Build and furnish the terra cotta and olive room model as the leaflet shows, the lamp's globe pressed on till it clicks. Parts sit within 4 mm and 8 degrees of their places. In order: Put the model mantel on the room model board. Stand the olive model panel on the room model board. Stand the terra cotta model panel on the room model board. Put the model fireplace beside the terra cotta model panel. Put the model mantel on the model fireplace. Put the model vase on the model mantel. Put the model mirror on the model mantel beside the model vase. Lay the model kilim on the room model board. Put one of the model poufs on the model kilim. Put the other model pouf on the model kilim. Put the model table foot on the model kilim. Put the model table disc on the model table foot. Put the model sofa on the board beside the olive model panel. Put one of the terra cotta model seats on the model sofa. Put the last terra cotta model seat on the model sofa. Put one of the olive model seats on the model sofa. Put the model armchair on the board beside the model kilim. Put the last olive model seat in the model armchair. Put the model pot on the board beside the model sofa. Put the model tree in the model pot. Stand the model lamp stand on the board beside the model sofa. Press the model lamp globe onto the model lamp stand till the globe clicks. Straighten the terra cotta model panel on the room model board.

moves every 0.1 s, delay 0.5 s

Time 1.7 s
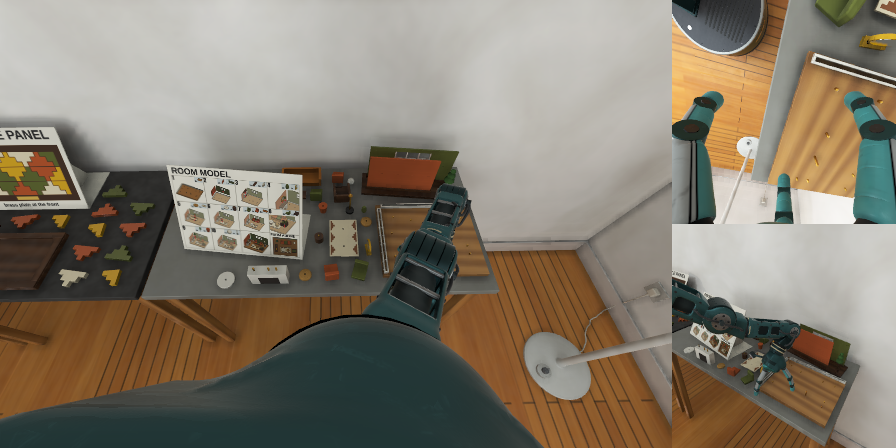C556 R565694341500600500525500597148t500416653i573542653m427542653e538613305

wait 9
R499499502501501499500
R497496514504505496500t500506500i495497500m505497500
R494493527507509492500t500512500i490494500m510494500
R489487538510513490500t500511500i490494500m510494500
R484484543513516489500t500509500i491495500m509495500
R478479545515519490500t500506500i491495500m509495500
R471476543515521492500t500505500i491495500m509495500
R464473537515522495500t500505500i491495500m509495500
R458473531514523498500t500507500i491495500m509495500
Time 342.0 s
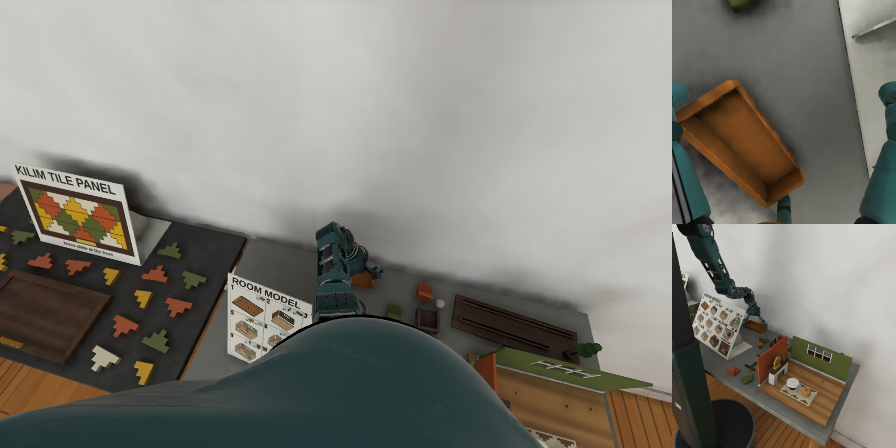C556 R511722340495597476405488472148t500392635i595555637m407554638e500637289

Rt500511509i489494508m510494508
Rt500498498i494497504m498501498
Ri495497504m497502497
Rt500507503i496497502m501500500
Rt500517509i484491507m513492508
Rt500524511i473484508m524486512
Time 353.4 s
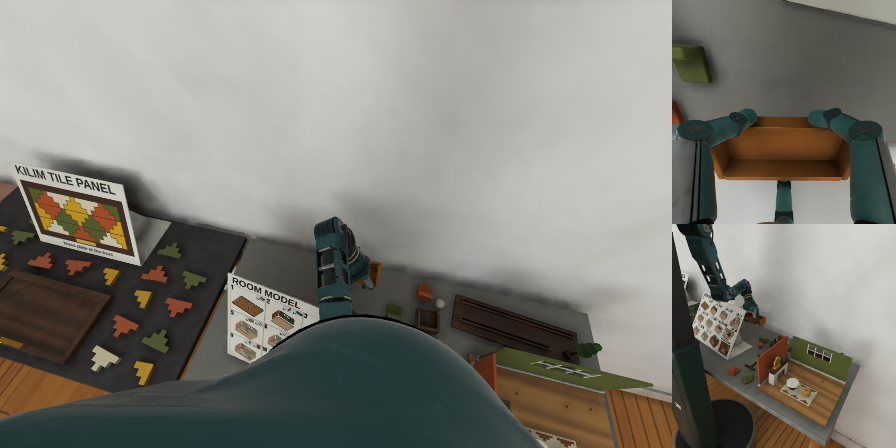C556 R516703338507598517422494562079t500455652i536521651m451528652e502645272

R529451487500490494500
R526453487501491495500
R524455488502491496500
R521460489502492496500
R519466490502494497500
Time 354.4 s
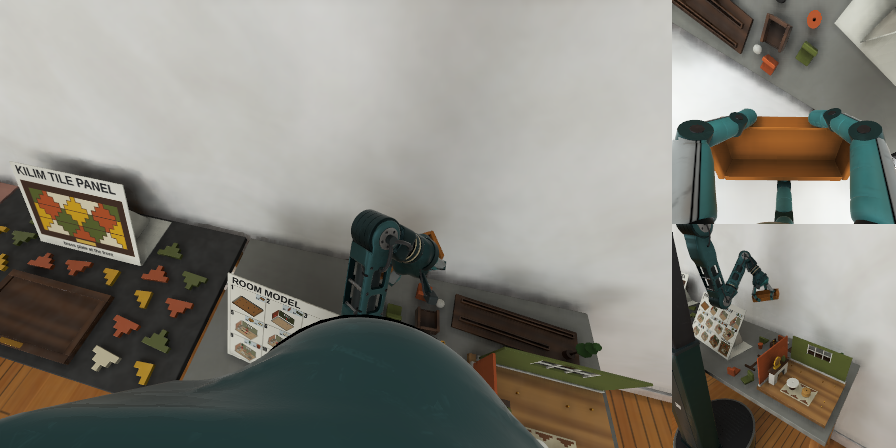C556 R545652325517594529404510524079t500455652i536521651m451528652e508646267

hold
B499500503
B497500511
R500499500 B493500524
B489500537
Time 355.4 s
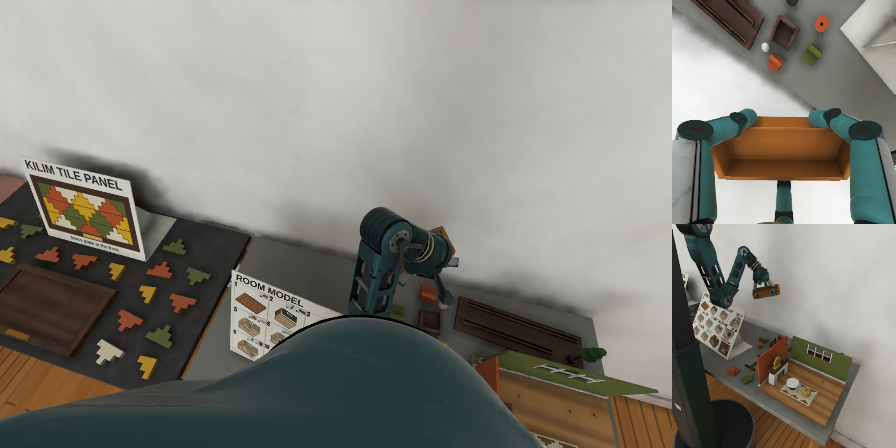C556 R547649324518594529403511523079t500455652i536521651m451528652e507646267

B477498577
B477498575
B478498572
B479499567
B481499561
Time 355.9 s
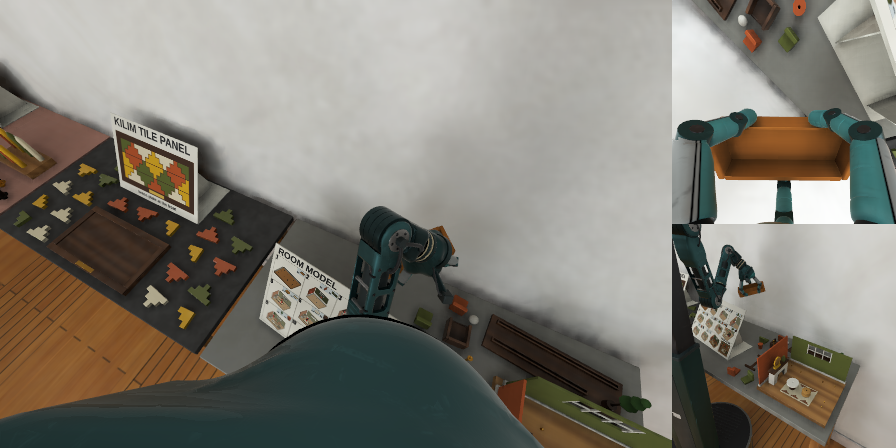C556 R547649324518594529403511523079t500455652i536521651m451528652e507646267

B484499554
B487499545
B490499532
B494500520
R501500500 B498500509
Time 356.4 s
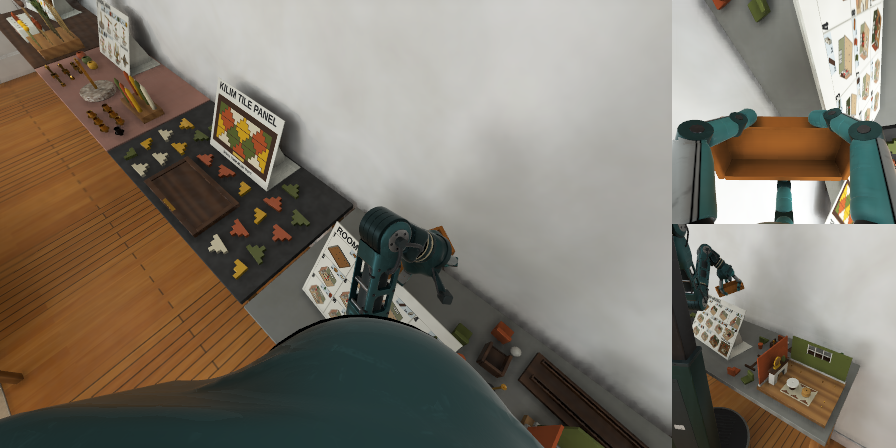C556 R547649324518594529403511523079t500455652i536521651m451528652e507646267

R502500500 B497500507
B493500513
B488499524
R498498498 B483499534
B478499543
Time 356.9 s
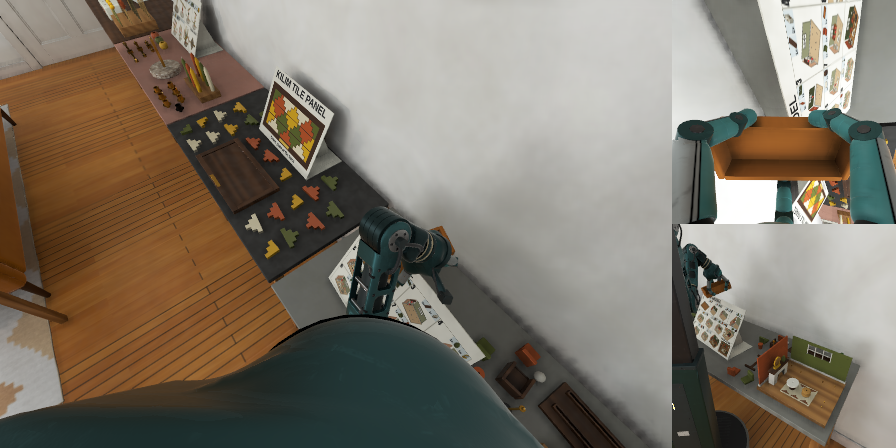C556 R547649324518594530403511523079t500455652i536521651m451528652e509646268

R498498498 B474499551
B470498559
B467498565
R500499499 B464498569
B462497574
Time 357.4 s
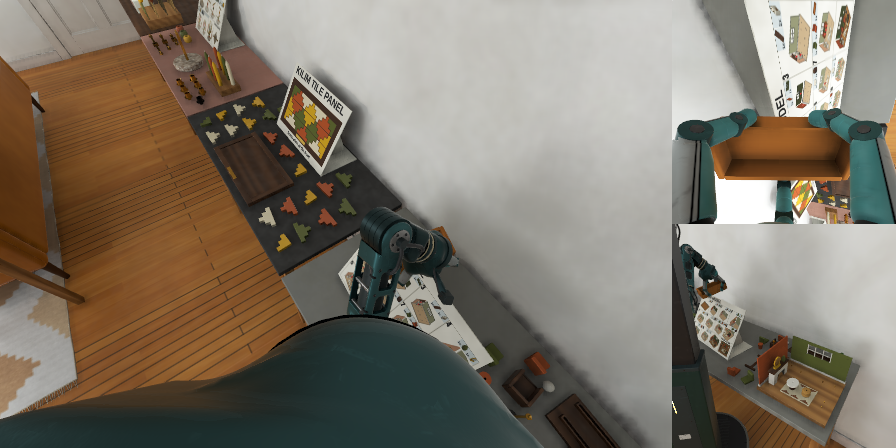C556 R547649324518594529403511523078t500455652i536521651m451528652e507646266

B461497578
R499499499 B461497578
B461497578
B461497578
B461497576
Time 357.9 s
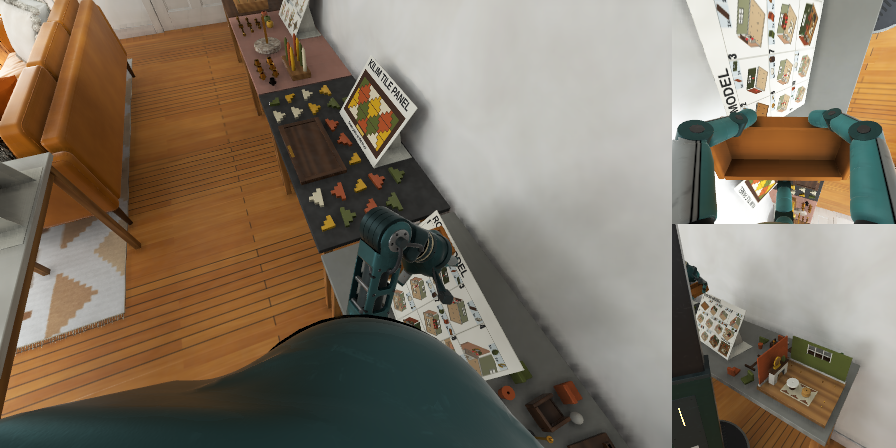C556 R547649324518594529403511523078t500455652i536521651m451528652e506646266

B463497572
B467497566
B470498559
R502500501 B473498552
B477498545
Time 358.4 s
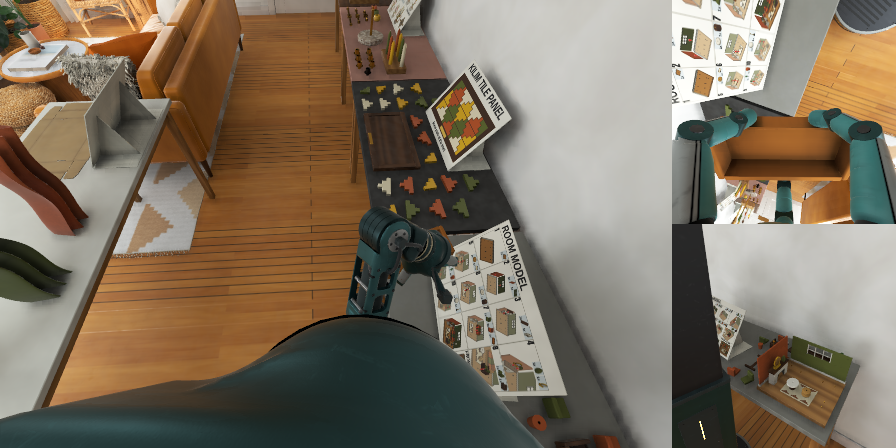C556 R547649324518594529403511523078t500455652i536521651m451528652e507646266

B482499536
R501500501 B486499526
B491499518
R501500501
B500499500
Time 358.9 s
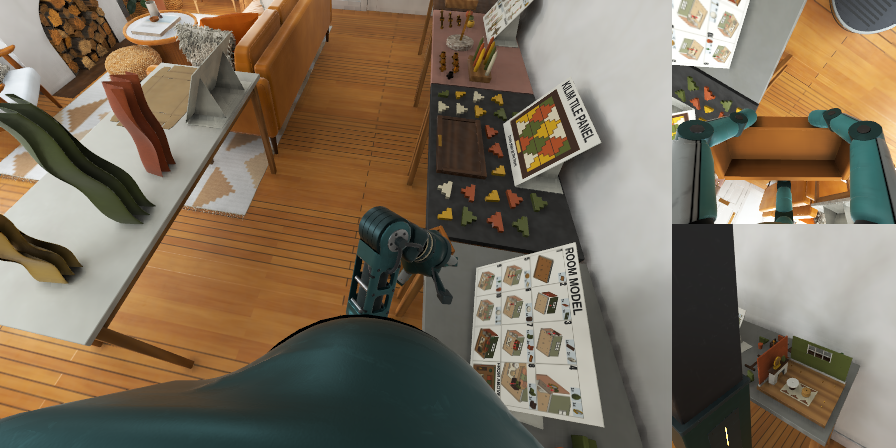C556 R547649324518594530403511523078t500455652i536521651m451528652e508646267

B501499494
B500499487
B500499479
R500499498 B500499471
B500499465
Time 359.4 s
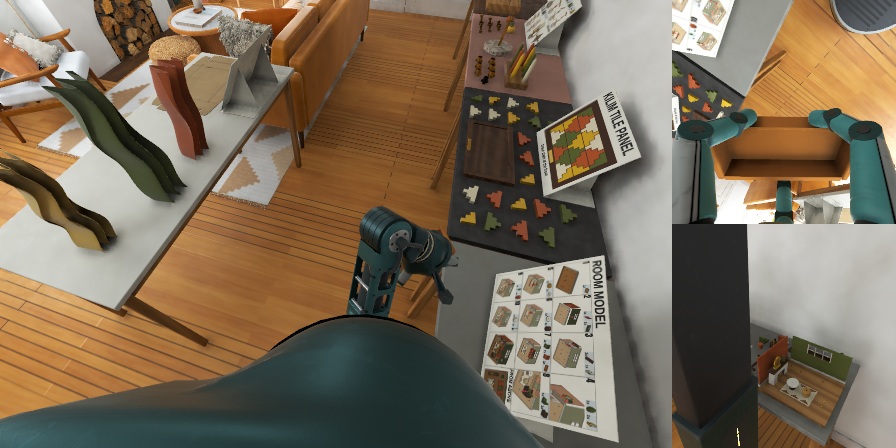C556 R547649324518594530403511523078t500455652i536521651m451528652e509646269

B500499459
R501500500 B500499453
B500499448
B500499442
B500499437
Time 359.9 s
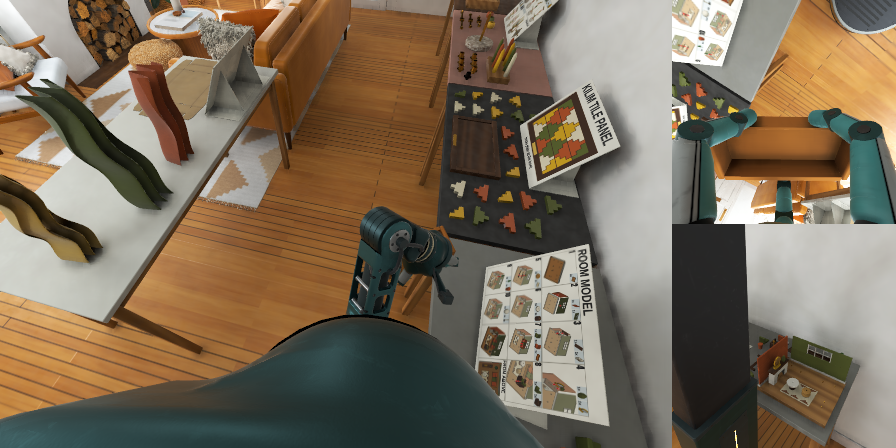C556 R547649324518594530403511523078t500455652i536521651m451528652e509646268

R500499499500501500500 B499499433
B499499429
B499499425
B499499423
B499499420
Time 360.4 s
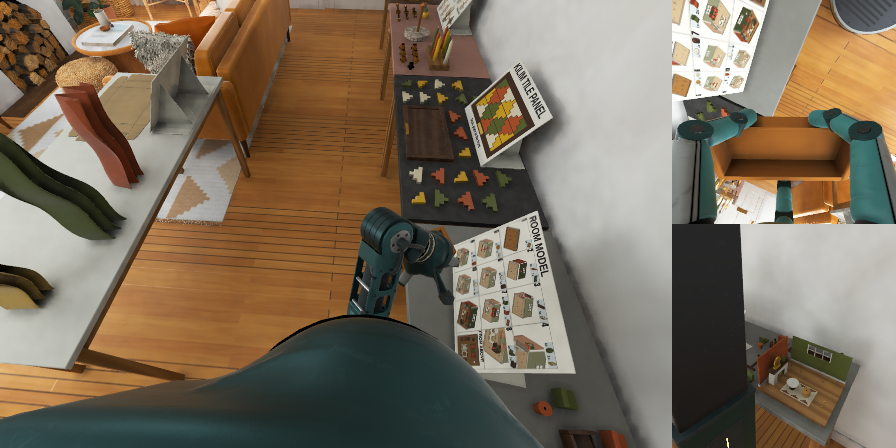C556 R547649324518594529403511523078t500455652i536521651m451528652e510646267

B500499418
B500499417
R501500500 B499499417
B498499416
R500499499 B499499415
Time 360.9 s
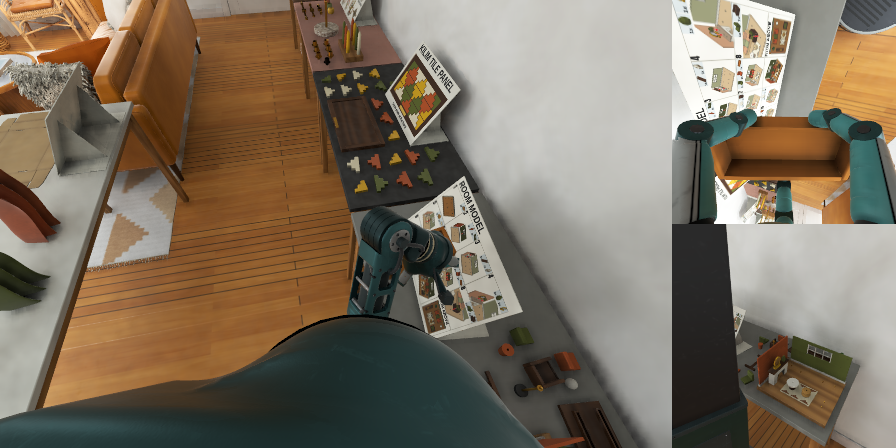C556 R547649324518594529403511524078t500455652i536521651m451528652e510646267

B499499416
B499498419
B499498420
B499498422
B498498426
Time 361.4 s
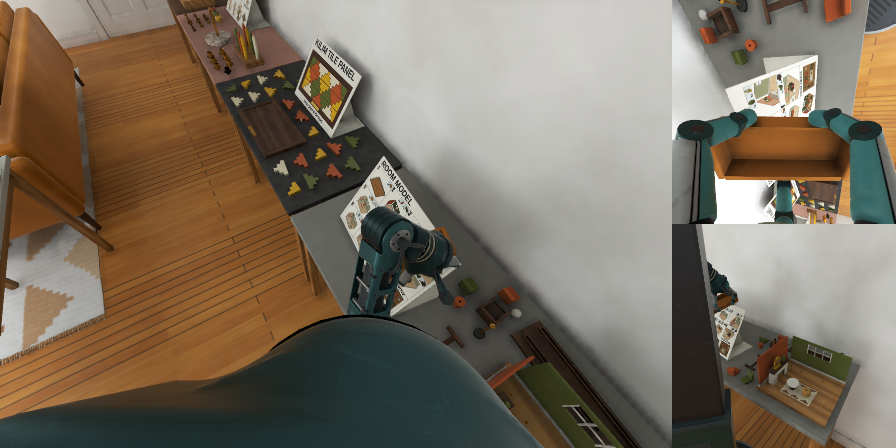C556 R548649324518594529403511524078t500455652i536521651m451528652e510646267

B498498429
B498498432
B499498438
B499498443
B498498448
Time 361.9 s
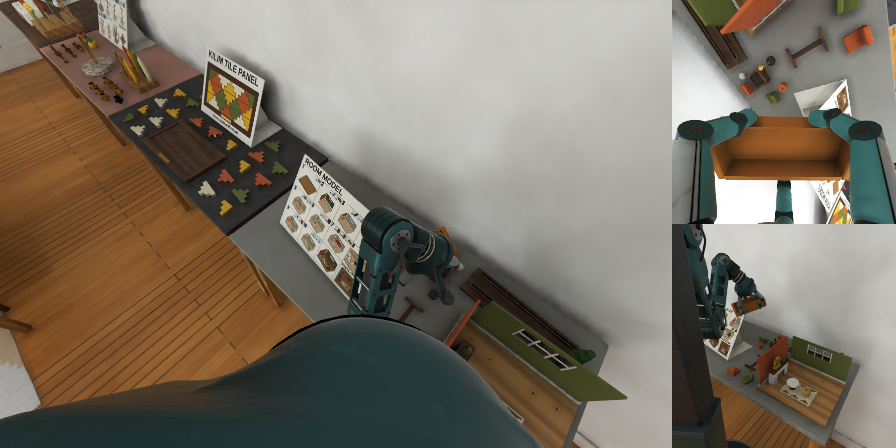C556 R548649324518594529403511524078t500455652i536521651m451528652e510646267

B498498453
R499499499 B498498458
R499499499 B498498465
B499497471
B499497477
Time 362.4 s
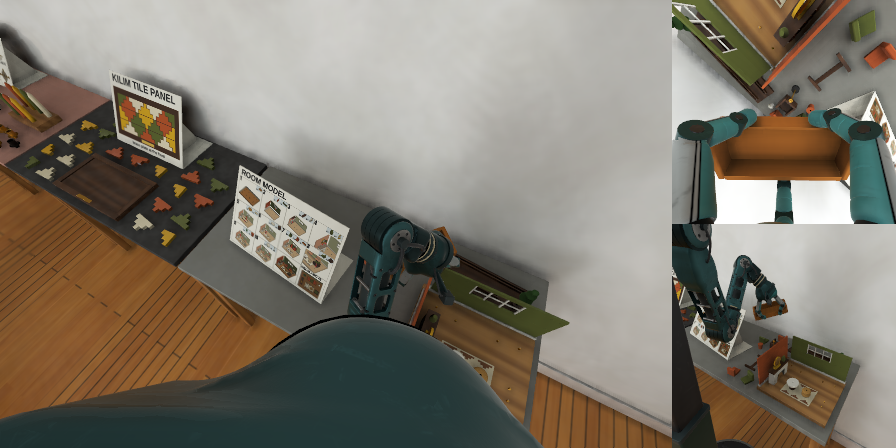C556 R547649324518594529403511524078t500455652i536521651m451528652e509646268

R499500501 B499497485
R498500501500499500500 B499497491
R499499500
hold
hold
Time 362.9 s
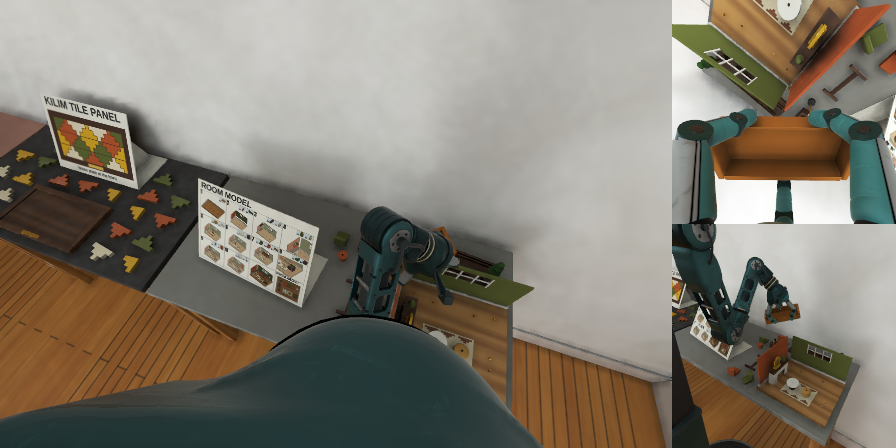C556 R547649324518594529403511524078t500455652i536521651m451528652e509646268

hold
R509511498499503501500 B500500500
R518524496499506501500
R524532494499509501500
R527536493500511502500
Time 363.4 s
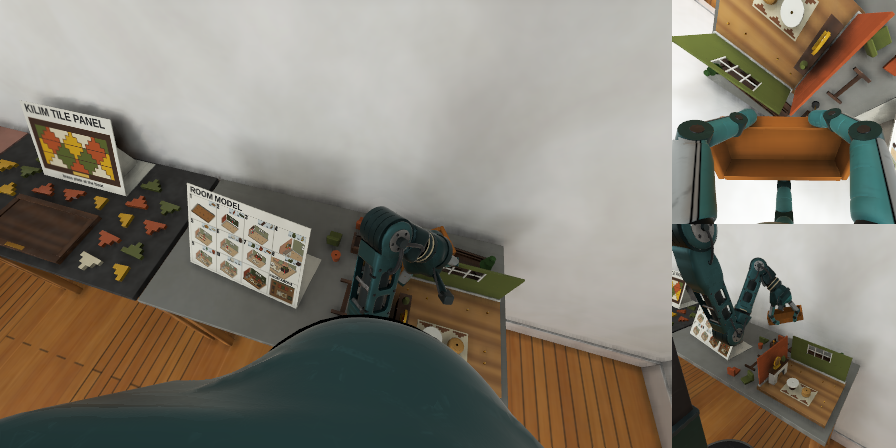C556 R547649324518594529403511523078t500455652i536521651m451528652e508646268

R531541494501512503500
R534545494501513504500
R536547494502514504500
R537547494503515504500
R535547495503514504500
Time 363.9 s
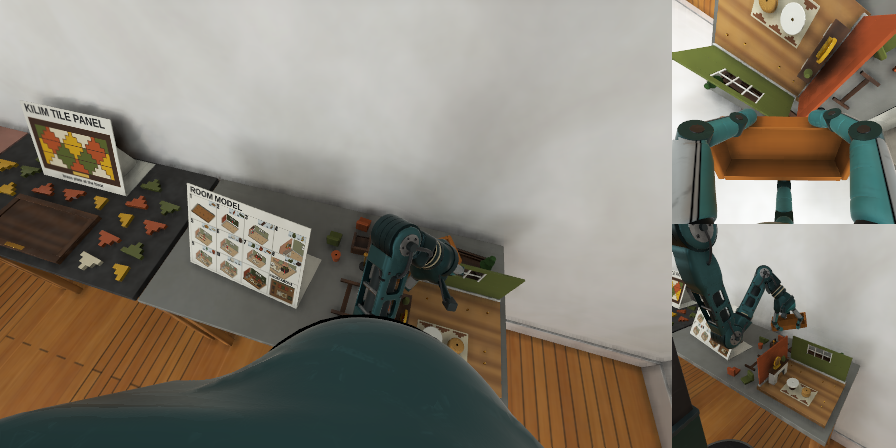C556 R555660322519595526406510532078t500455652i536521651m451528652e509647263

R531545496502513505500
R526541498501512506500
R523538499499510506500
R517534502495507507500
R511531503493505508500
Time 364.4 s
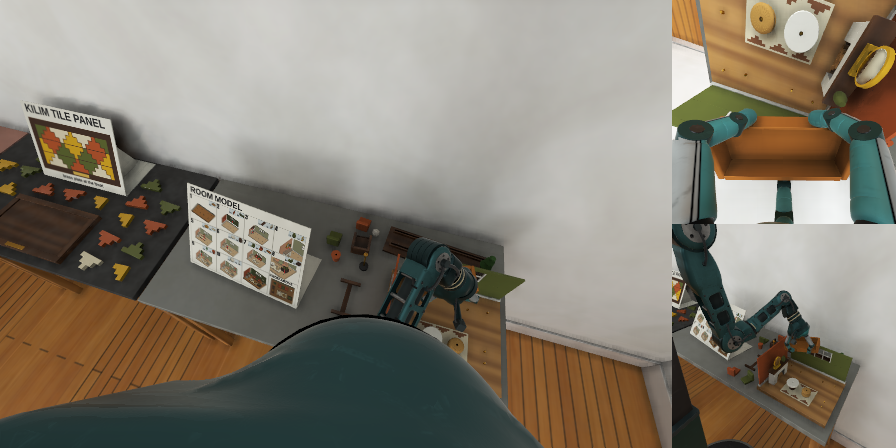C556 R574686319517596524417501556078t500455652i536521651m451528652e514647262

R506528503495503506500
R502525502497501503500
R499514501
R499504500
hold
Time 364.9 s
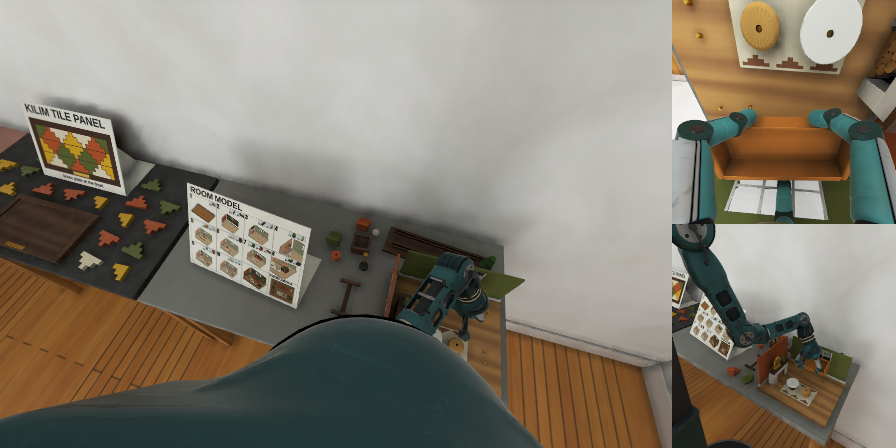C556 R586708318508598518429493570078t500455652i536521651m451528652e527641272

hold
R500503500504500499500
R499506500506500499500
R499504499504500499500
hold
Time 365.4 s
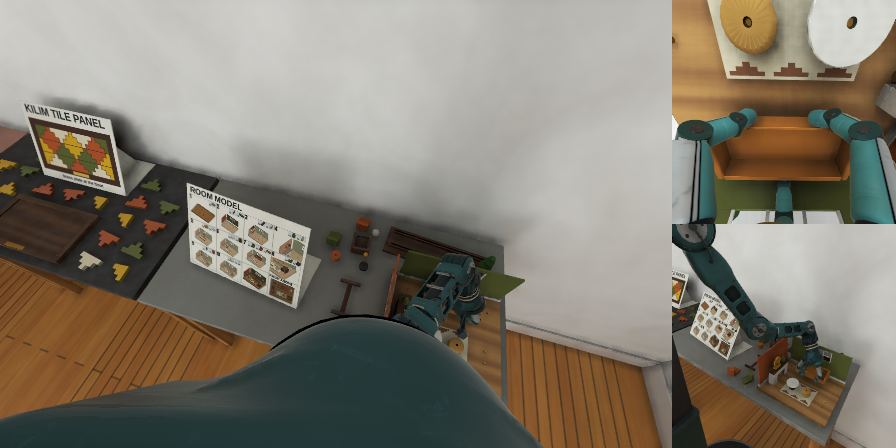C556 R587717319504599514430493571078t500455652i536521651m451528652e530639276

hold
hold
hold
R500502501501500500500
R501504501
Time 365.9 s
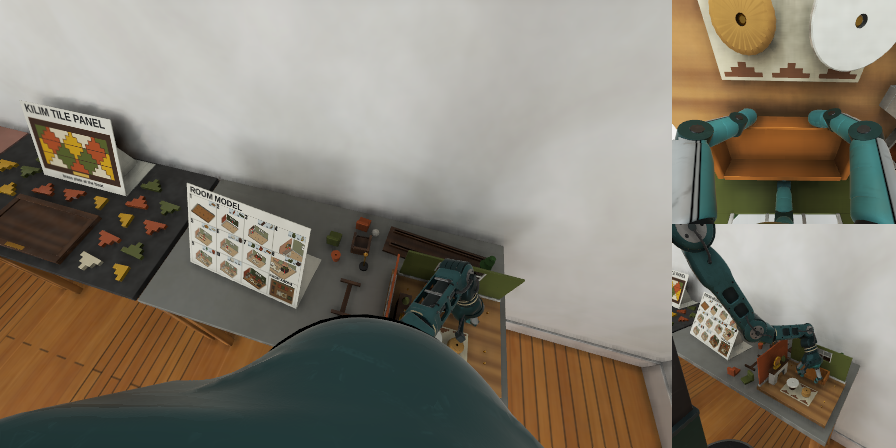C556 R586718319505598520430490571078t500455652i536521651m451528652e528640274

R501504500
R500504499
R500504499
R500504500
R500504500
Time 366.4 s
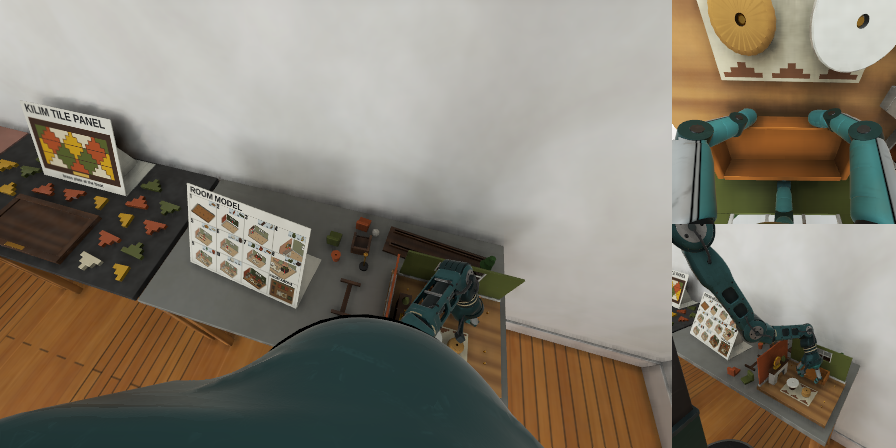C556 R587719319505598520430489571078t500455652i536521651m451528652e529640274

R500504500
R500499500
hold
hold
hold
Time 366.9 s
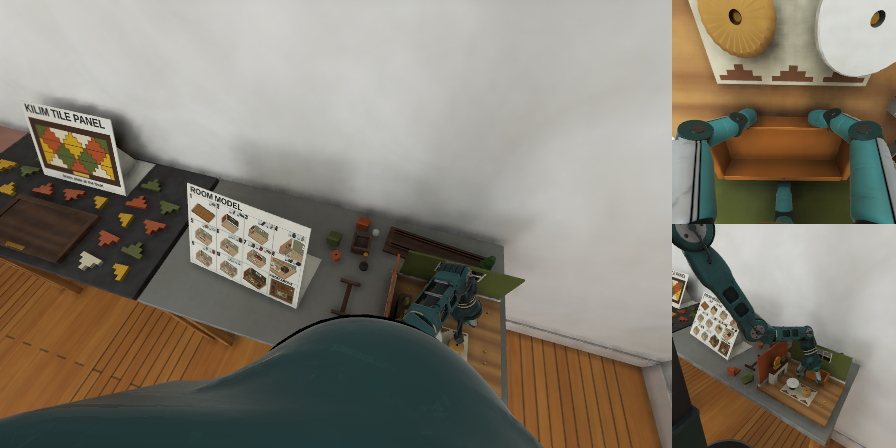C556 R587722319505598520430489571078t500455652i536521651m451528652e530639274

hold
hold
R500500499504500499500t500505499i488493497
R500500499508500498500t500500501i495497499m520488498
R500500499510500497500t500491501i507504501m507496500
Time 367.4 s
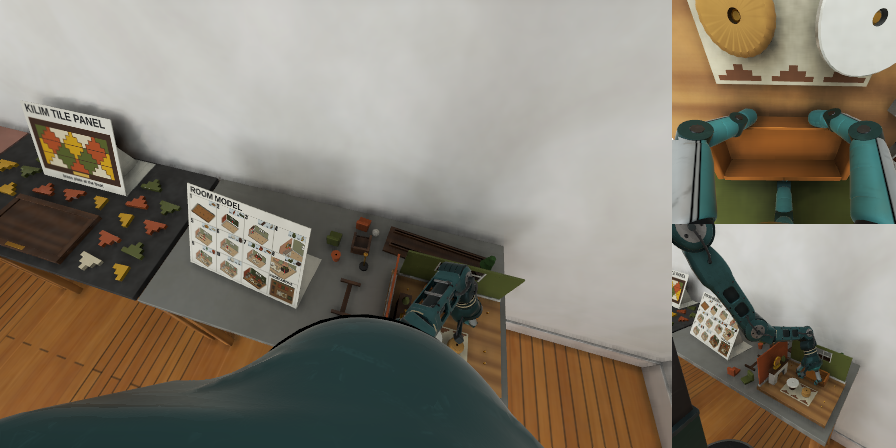C556 R587722319505598520430489571078t500455652i535520651m451528652e529639274

R500501500510500497500t500485501i516509501m498501500
R501502501507500498500t500484500i517510501m497502500
Rt500485500i516509500m496502500
Rt500489500i514508500
R498505499i513508500
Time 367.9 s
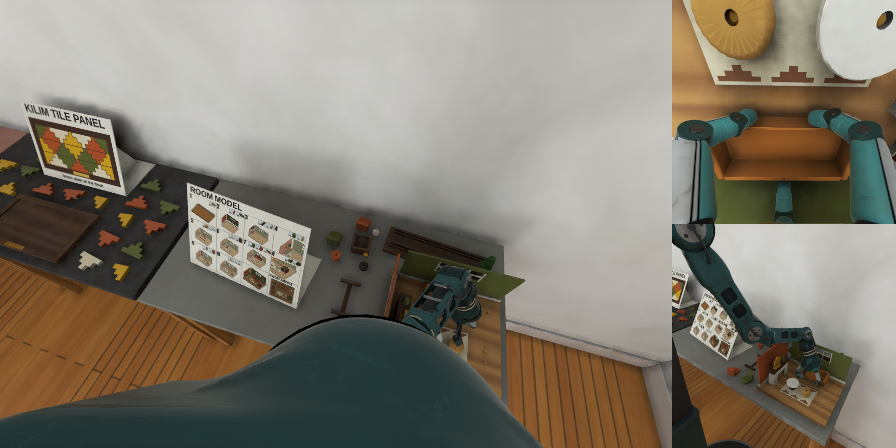C556 R587721319507596527430486570079t500455652i536521651m451528652e526642270

Rt500494500i513508500
Rt500495499i514508499m499501500
R497505498
R497496498i514508498
R496484498t500502500
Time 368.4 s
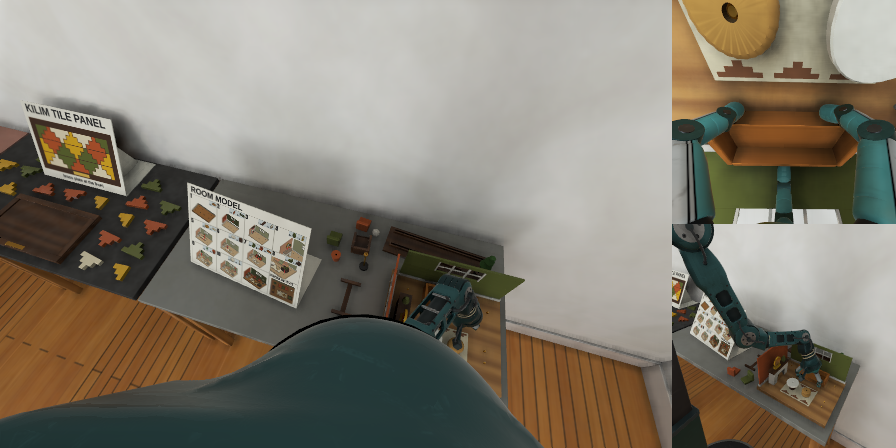C556 R588720320510593535429482568104t500438653i549528652m447531653e525643268

R497470500502501498500t500504501i500500499
R494463500505502497500t500505501i493496501
R486458499511506495500i491495502
R475456498517510494500
R465456497521513497500
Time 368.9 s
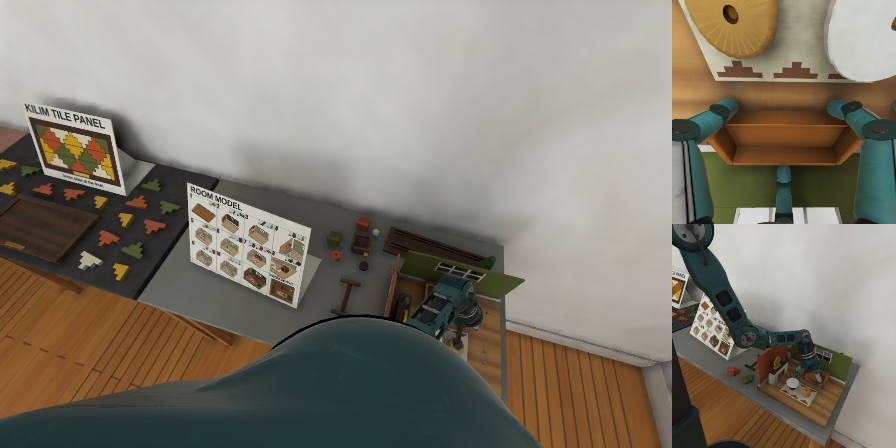C556 R587718319509593535430482569118t500432652i562536652m446531653e523644266

R457458498522515501500i498499500
R452462499522515505500
R451466500521514508500
R450469500519513510500
R447472501517511512500
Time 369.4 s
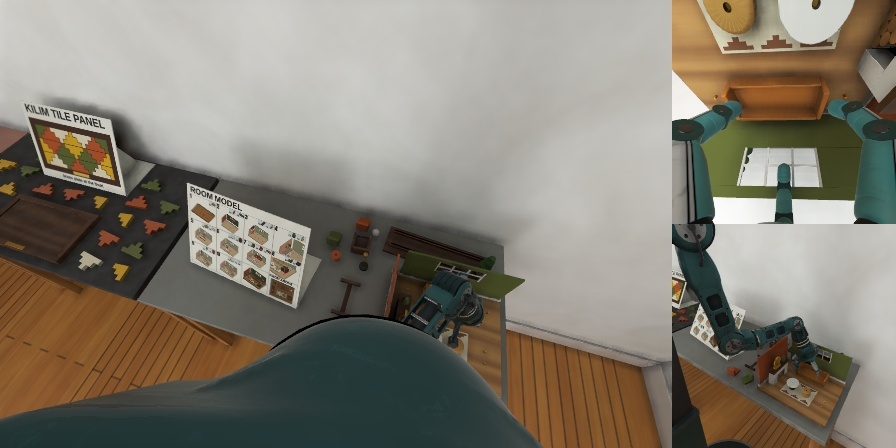C556 R579696319522584550436473572109t500437653i555532653m446531653e509649252

R444475504514508514500
R442477506512507515500
R442480508510505516500
R442483507509504517500
R442487504507503517500
